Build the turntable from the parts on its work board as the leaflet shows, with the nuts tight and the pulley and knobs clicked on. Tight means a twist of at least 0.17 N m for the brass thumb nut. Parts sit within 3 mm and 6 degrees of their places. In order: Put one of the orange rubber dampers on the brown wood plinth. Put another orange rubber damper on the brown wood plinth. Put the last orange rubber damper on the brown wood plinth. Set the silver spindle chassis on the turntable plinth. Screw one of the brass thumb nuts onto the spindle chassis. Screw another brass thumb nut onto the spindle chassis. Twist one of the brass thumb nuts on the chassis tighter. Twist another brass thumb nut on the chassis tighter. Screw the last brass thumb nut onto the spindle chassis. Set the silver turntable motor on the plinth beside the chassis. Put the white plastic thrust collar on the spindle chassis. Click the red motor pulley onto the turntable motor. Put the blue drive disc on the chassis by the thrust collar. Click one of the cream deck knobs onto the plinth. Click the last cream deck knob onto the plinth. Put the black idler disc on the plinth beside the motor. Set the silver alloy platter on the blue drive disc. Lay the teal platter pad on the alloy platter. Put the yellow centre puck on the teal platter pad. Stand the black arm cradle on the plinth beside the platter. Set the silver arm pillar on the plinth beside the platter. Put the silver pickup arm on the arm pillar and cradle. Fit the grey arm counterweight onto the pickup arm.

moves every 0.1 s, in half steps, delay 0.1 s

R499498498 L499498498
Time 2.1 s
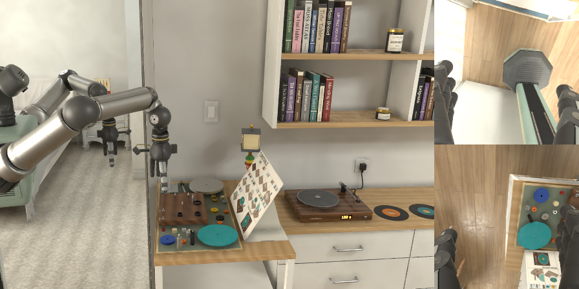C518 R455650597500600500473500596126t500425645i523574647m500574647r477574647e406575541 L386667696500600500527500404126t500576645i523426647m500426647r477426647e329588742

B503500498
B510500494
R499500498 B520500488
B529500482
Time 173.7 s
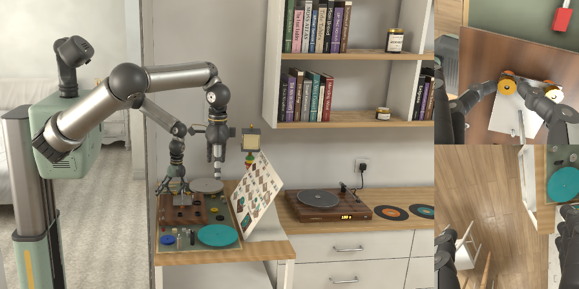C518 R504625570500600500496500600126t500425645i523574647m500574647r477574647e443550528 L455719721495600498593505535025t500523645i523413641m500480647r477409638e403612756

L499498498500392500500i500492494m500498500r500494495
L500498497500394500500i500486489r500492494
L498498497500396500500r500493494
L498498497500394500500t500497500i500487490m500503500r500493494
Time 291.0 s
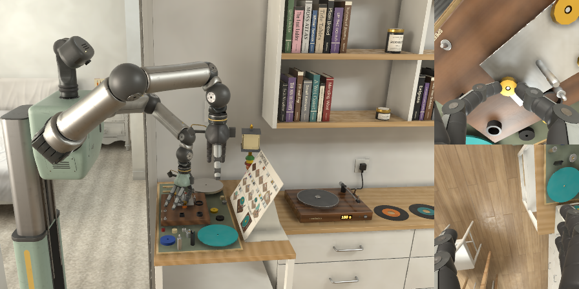C518 R504625570500600500496500600126t500425645i523574647m500574647r477574647e443550528 L468720697499600498560502580012t500518643i523401632m500488643r477402633e423615746

Lt500494499i500501501m500510498r500501500
Lt500485495i500505504m500523490r500506505
Lt500483494m500525488r500508506
Lt500484494i500506505m500523489r500505504
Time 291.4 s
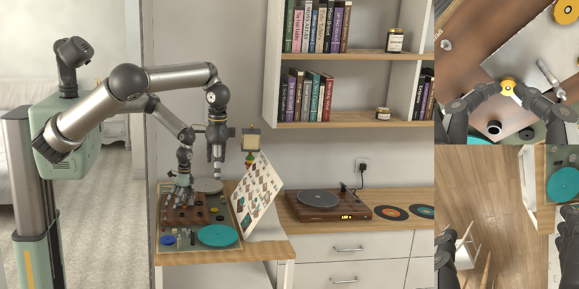C518 R504625570500600500496500600126t500425645i523574647m500574647r477574647e443550528 L468720698499600498560502580011t500517643i523403633m500488645r477405636e423615746

Li500507505r500503502
Lr500501501
Li500507504
Li500507504m500522489r500502501
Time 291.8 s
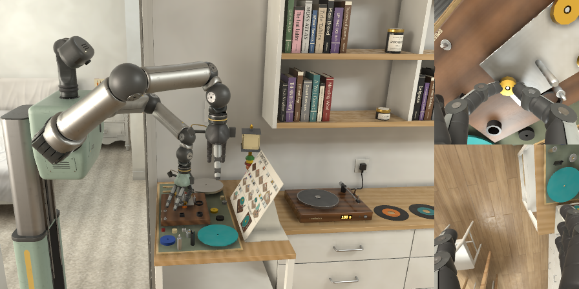C518 R504625570500600500496500600126t500425645i523574647m500574647r477574647e443550528 L468720698499600498560502580010t500516643i523410639m500488645r477410639e423615746

Lt500486495i500507504m500521490r500501501
Lt500487495i500507504r500501501
Li500506503m500520491r500502501
Lm500520491r500501500
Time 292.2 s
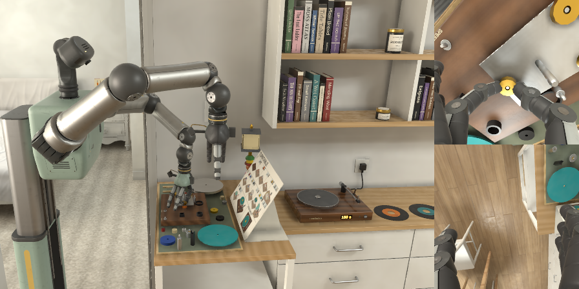C518 R504625570500600500496500600126t500425645i523574647m500574647r477574647e443550528 L468720698499600498560502580011t500517644i523418643m500488645r477411640e423615746

L499500498500512500500t500488496i500503501m500518492
L499500498500538500500i500502501
L499500498500546500500m500518492
L499500498500528500500t500489496m500517493
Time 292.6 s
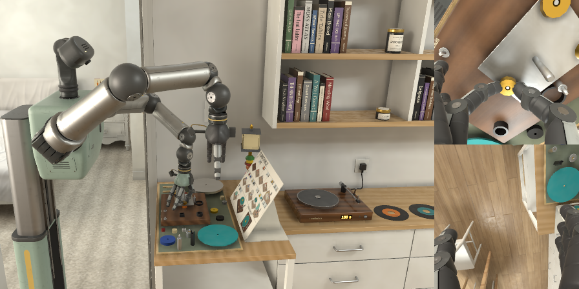C518 R504625570500600500496500600126t500425645i523574647m500574647r477574647e443550528 L468720698498600498573502569011t500517644i523422645m500488645r477417643e423614746

Lm500517493
Lt500490496m500516493
Lm500515494
Lt500491497m500514495
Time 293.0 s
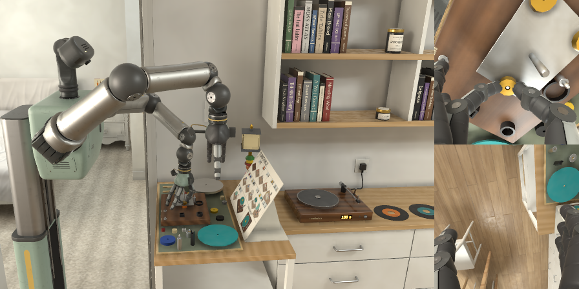C518 R504625570500600500496500600126t500425645i523574647m500574647r477574647e443550528 L468720698498600499577502563011t500517644i523422645m500488645r477417643e423614746

L497500500m500514494
L497502500m500515494
Lm500514494
hold
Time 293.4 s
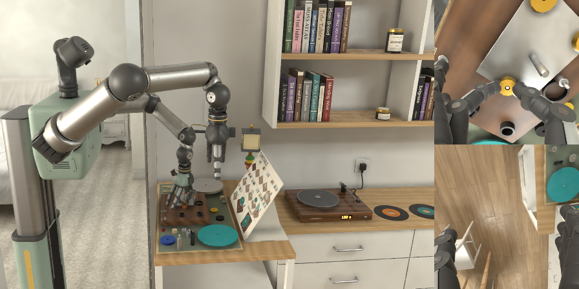C518 R504625570500600500496500600126t500425645i523574647m500574647r477574647e443550528 L468720698498600499577502563011t500517644i523422645m500488646r477417644e423614746

Lt500492497m500513495
Lm500512495
Lm500513495
hold
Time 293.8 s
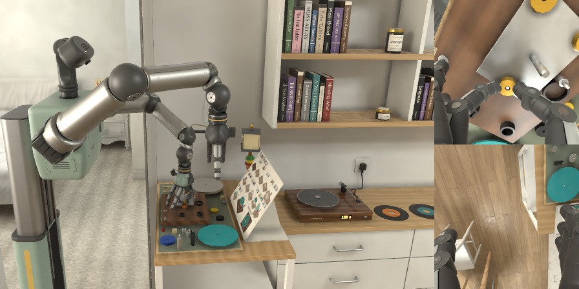C518 R504625570500600500496500600126t500425645i523574647m500574647r477574647e443550528 L468720698499600499577502563012t500517644i523422645m500487645r477417644e423614746

Lt500491497m500515494
L499502498500508500500t500489497m500517493
L499502498500530500500t500489496
L497502500500548500500
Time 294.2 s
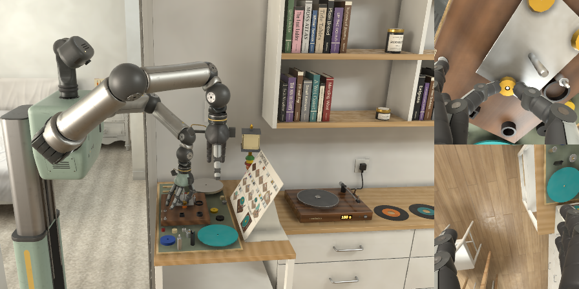C518 R504625570500600500496500600126t500425645i523574647m500574647r477574647e443550528 L468720698499600499580502560011t500517644i523422645m500487645r477417644e423614746

L497502500500534500500t500490497
L497502500500512500500m500515494
Lm500515494
Lt500491497
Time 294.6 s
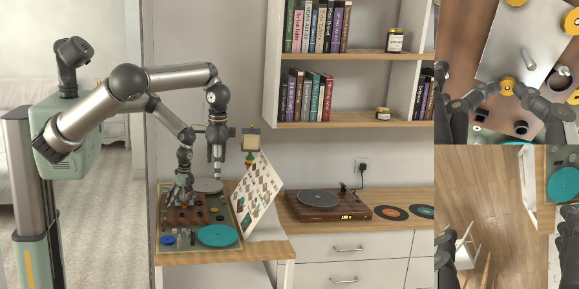C518 R504625570500600500496500600126t500425645i523574647m500574647r477574647e443550528 L468720698498600499590502543011t500517644i523422645m500487646r477417644e424614746

L499502498500506500500t500492497m500513495
L499504498500530500500t500493498m500512496
L499504498500548500500
L497502500501536502500
